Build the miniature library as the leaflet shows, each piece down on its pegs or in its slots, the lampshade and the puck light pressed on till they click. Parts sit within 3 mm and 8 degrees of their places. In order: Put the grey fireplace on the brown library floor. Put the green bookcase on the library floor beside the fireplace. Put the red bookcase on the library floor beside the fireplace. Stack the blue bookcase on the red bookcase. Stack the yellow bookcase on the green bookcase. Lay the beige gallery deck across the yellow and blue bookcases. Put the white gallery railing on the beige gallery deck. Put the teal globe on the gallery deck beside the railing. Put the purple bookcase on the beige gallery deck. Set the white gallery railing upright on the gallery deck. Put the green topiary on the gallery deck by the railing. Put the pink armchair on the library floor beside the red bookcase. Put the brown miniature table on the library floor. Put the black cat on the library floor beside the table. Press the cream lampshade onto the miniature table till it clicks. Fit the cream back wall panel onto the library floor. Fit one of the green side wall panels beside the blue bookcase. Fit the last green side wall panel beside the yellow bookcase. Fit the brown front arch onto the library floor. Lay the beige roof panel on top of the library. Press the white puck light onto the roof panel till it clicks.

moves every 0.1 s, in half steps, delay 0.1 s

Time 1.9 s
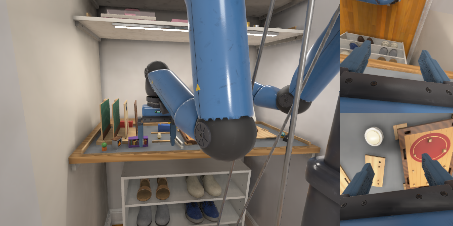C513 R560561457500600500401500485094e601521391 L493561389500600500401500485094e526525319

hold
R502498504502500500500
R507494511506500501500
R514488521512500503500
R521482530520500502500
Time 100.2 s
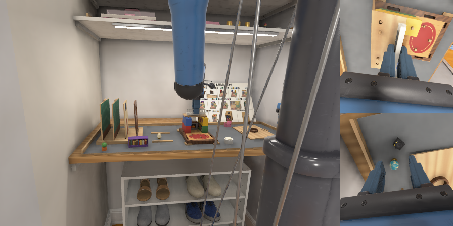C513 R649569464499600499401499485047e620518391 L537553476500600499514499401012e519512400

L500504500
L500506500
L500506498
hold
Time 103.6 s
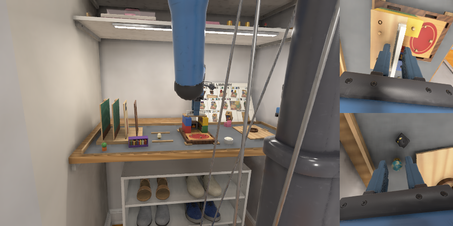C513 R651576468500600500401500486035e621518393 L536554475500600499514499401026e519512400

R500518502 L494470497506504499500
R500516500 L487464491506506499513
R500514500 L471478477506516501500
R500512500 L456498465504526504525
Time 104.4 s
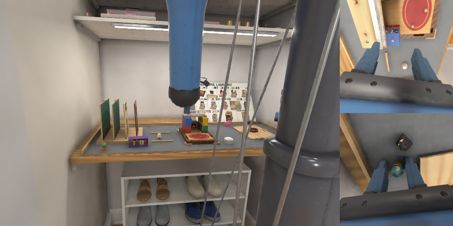C513 R651581468500600500401500486035e622518394 L523549465499600507486507401063e514516387

R500500500 L450510465504530504500
L450512465504530504500
R500500498500500500496 L452514467500530502500
L455514471498532502505
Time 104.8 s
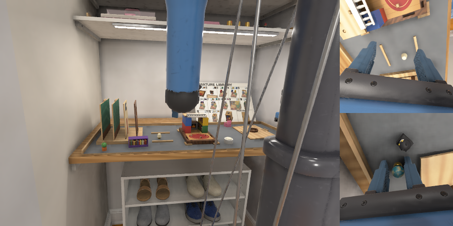C513 R651581468500600500401500487027e622518394 L511551457499599510463509408075e511518376

R500500500500500500496 L457514473496532502500
L457514471496530502500
R500500500500500500496 L457512473496530502500
L457512473496532502504
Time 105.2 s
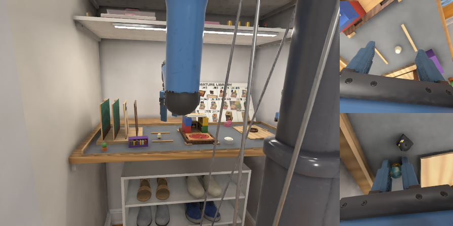C513 R651581468500600500401500487021e622518394 L501555451500600508441507419080e510518370

R500498500500500500496 L455512473496532502500
L455512473496530502503
L457514473496530502500
L457514473498532502500
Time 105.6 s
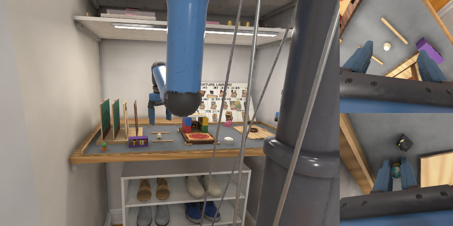C513 R651581468500600500401500487020e622518394 L491557444501600505424504436087e511519367

R500500500 L457514473498532502500
L457514473496530502504
L457516473496530502500
L457516473496532502503
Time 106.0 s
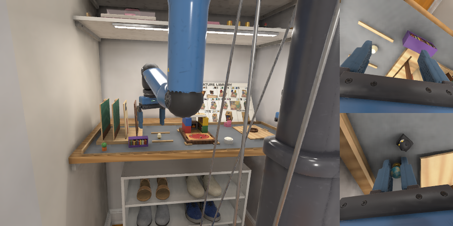C513 R651581468500600500401500487020e622518394 L482561438501600503410502456091e512519365

L457516475496532502500
L459518478496528502500
L464524488496518502500
L474530497498510500500
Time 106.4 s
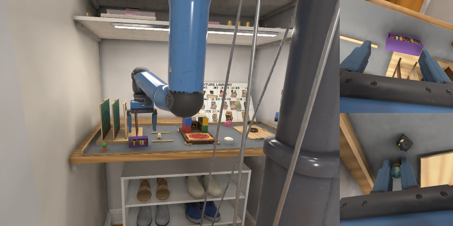C513 R651581468500600500401500487020e622518394 L472566433500600500402500478094e512519365

L482528500500504500500
L488522501
hold
L500502500
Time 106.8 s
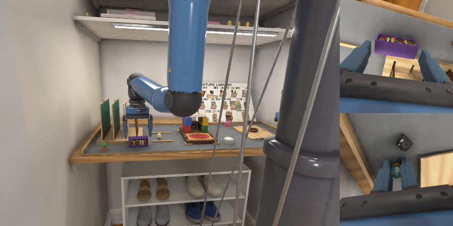C513 R651581468500600500401500487020e622518394 L469571433500600500402500480094e511519366

hold
hold
L500502500
L500506500
L500512500
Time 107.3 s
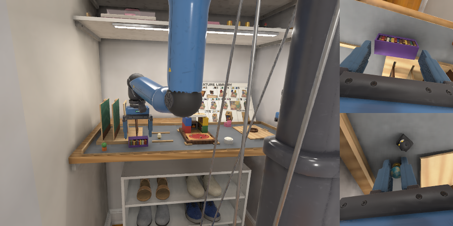C513 R651581468500600500401500487020e622518394 L469571433500600500402500480094e512519366

L502516498
L502516498
L500514500500498502500
L500512500
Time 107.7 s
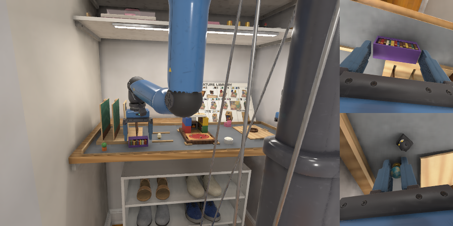C513 R651581468500600500401500487020e622518394 L469575433500600500402500479094e512519365

hold
L500502500
L500500500500500500495
L500500500
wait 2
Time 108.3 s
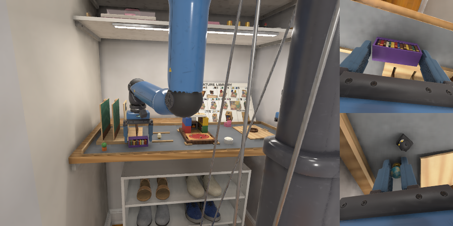C513 R651581468500600500401500487020e622518394 L469576433499600500402499479094e512519365

hold
L500500500500500500495
hold
L500500500500500500495
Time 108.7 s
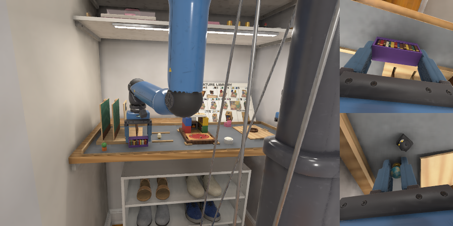C513 R651581468500600500401500487020e622518394 L469576433499600500402499479084e512519365

hold
L500500500500500500495
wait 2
L500488500
L502472500
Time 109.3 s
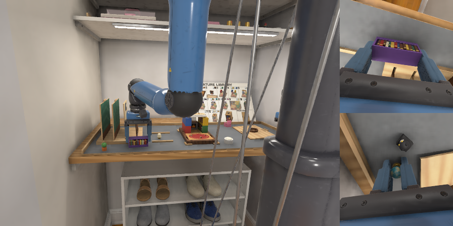C513 R651581468500600500401500487020e622518394 L469576433499600500402499479083e512519365

L506456497
L512444499
L527440507502500500500
L544444519504502500500
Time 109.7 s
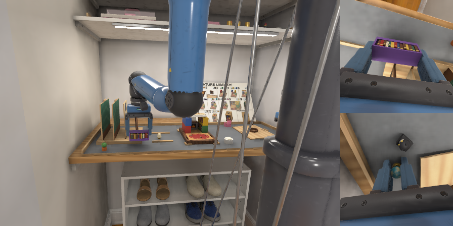C513 R651581468500600500401500487020e622518394 L470567433499600500402499479083e512519365

R500500500 L556454530506502499500
L563462539508502501500
L569466543508502501500
L571468543508502499500
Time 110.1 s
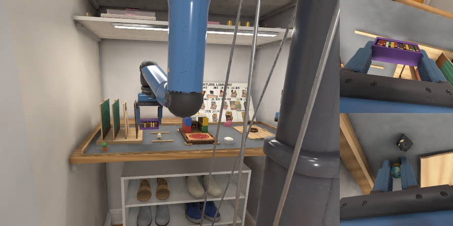C513 R651581468500600500401500487020e622518394 L484555440498600505402499480083e511519365

L564470547506502499500
L554474552504502500500
L547482561500504498500
L544486570498504498500
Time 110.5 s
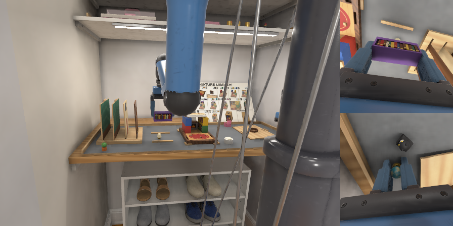C513 R651581468500600500401500487020e622518394 L496550450497600509402499481083e510518370

L540488576496502498500
L539490576496502498500
L539490576496504500500
L540490574496504500500
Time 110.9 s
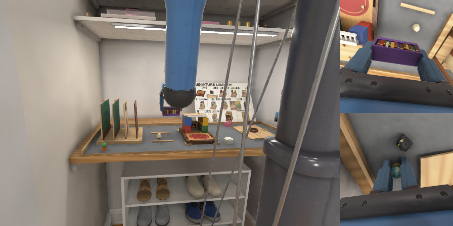C513 R651581468500600500401500487020e622518394 L505547466499600506401499484083e510516388

L549490563
L560490548498502498500
L570496533496502498500
L577500522496500498500
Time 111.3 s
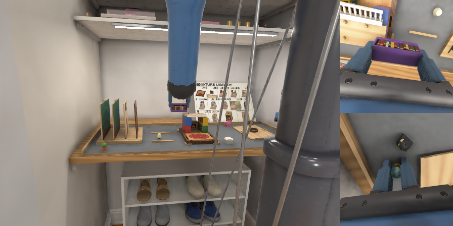C513 R651581468500600500401500487020e622518394 L516546480498600502401499486083e513511403

L574504514
L562504511498500500500
L541506508
L525506503500500498500
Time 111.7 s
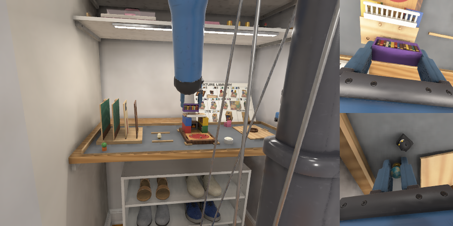C513 R651581468500600500401500487020e622518394 L532546484498600500401498486083e519508408

L510502501
hold
hold
hold
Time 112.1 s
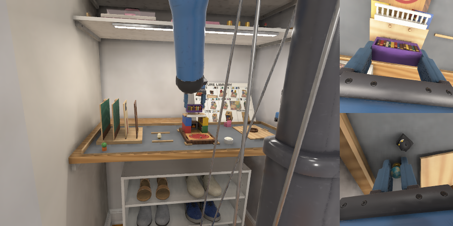C513 R651581468500600500401500487020e622518394 L536547485499600500401499486083e520508409

L500502498
L500504496502500502500
L500504496
L502504496
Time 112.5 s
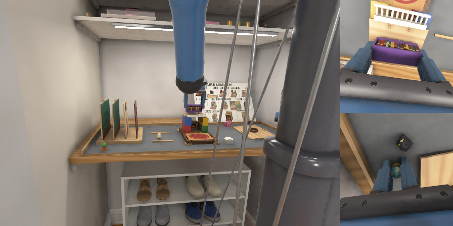C513 R651581468500600500401500487020e622518394 L535548485499600500401499486083e520508408

hold
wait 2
L500500500
L500502500
L500504500
